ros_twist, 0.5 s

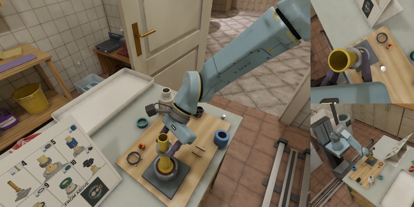R 601 93 184, 23 63 -74, 94 -34 1, 47. Camera 411 306 603, 50 -54 -68, -79 -61 -9

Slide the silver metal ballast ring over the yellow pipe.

twist: {linear: {x: -0.002, y: 0.002, z: -0.079}, angular: {x: 0.00, y: 0.00, z: 0.00}}
gripper: {position: 0.037}
